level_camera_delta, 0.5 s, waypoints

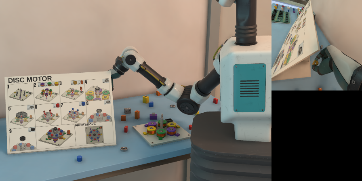R -146 654 1650, -8 95 -30, -97 0 26, 7, tips 16 32 124, 16 63 125, 7 45 63, -10 43 56, -22 42 51. Base. Camera 781, 0 35 94, 100 1 0

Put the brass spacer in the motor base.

R503498500500500500493t502517495i501483494m500500500r500499500l500500500 B381479537
